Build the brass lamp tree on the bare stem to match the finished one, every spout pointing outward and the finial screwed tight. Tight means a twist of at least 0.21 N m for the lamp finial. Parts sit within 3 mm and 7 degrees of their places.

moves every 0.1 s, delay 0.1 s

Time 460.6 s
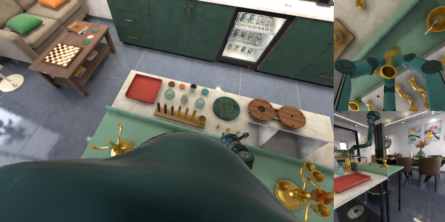C562 R580707307498597526497526404018t500484651i515508652m483510652e519643254

R494478502498495498500i479492488
R490477503497494499500i479492488
R484476505497493499500i479492488
R479475507497492499500i479492488
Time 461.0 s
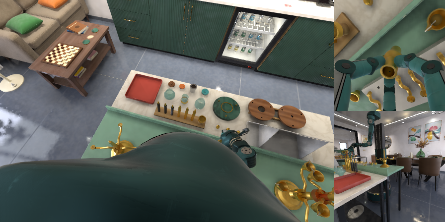C562 R577699308499597522505522403018t500484651i515508652m483510652e517644254

R473475509498491500500i479492488
R468476510498491501500i479492488m524487485
R464476511497490501500i479492488m524487485
R462477511497489502500i479492488m524487485
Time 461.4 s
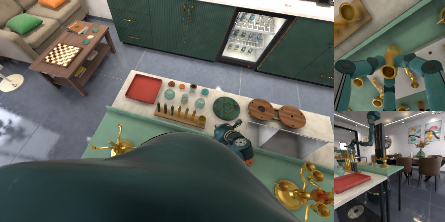C562 R565689312497598519517519403018t500484651i515508652m483510652e513644253

R462478510498488502500i479492488m524488486
R462480508498488502500i478493488m524488486
R461482506498488502500i478493488m524488485
R460482506499488502500i478493488m524488485
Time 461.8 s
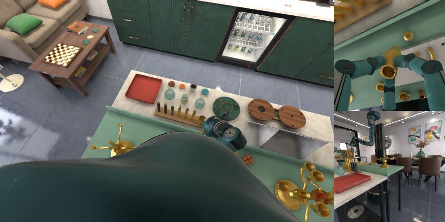C562 R549680316493599514533516407018t500484651i515508652m483510652e509645253

R460482505499488502500i478493488m524488485
R459482504499487501500i478493488m524488486
R459483505499486501500t499512494i478493488m523488486
R459484506499486502500i478493488m524488485
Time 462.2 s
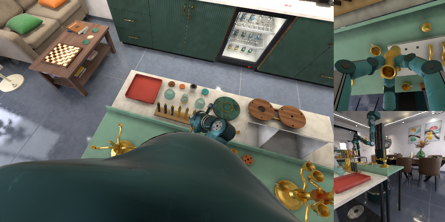C562 R532673318489599511549514414018t500484651i515508652m483510652e506645252

R459483505500486502500t499512494i478493488m524488485
R458483503500486502500t499512494i478493488m524488485
R458484501500486502500t499512494i478493488m524488485
R457484501501486502500t499512494i478493488m524488485
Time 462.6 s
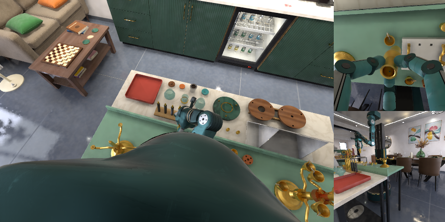C562 R515667319486599507565515425018t500484651i515508652m483510652e505645252

R457483500501486502500t499512494i478494488m524488485
R457483500501485502500t499512494i478494488m524488485
R457484498501485502500t499512494i478494488m524488485
R457485497502485502500t499512494i478494488m524488485
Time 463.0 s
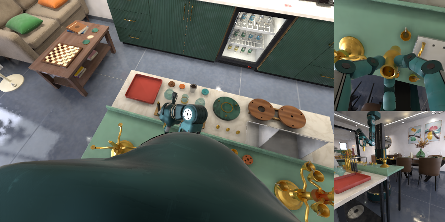C562 R497660319483598505579517441018t500484651i515508652m483510652e505645254

R458486495502485502500t499512494i478494488m524488485
R458485495502485503500t499512494i478494488m524488485
R458484493502486503500t499512494i478494488m524488485
R457484492502486503500t499512494i478494488m524488485
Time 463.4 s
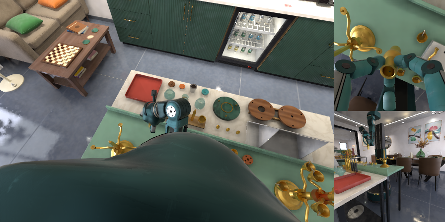C562 R479654317480598504589520459018t500484651i515508652m483510652e504644257

R458486492502486503500t499512494i478494488m524488485
R458487492502486503500t499512494i478494488m524488485
R459487491502487503500t499512494i478494488m524488485
R460487490502488503500t499512494i478494488m524488485
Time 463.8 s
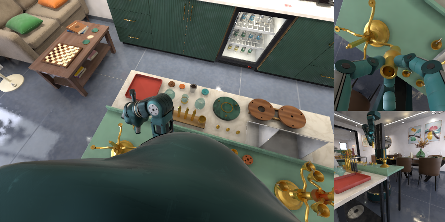C562 R462649313476597502595524478018t500484651i515508652m483510652e501644262

R460488489502489503500t499512494i478494488m524488485
R460490488502489503500t499512494i478494488m524488485
R462491486501490503500t499512494i478495489m524488485
R465493486500492502500t499512494i478495489m524488485
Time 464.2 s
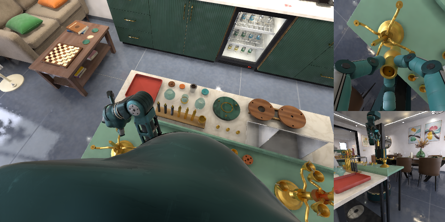C562 R445645309473596501596527495018t500484651i515508652m483510652e496643266

R468497487500494501500t499511494i478495489m524488485
R472501488499496500500i478495489m524488485
R478507489498498498500t499511495i478495489m524488485
R483511491498499496500t499511495i478495489m524488485
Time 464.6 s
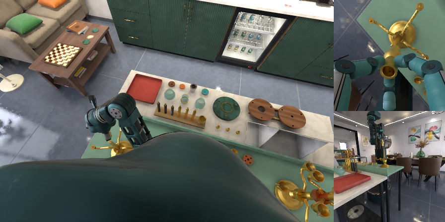C562 R432644303473596498596527502018t500484651i515508652m483510652e491642267

R490513494498500495500t499511495i478495489m524488485
R496513497499501496500t499512495i478495489m524488485
R499512499499502497500t499512495i478495489m524488485
R501510499t499511495i478495489m524488485
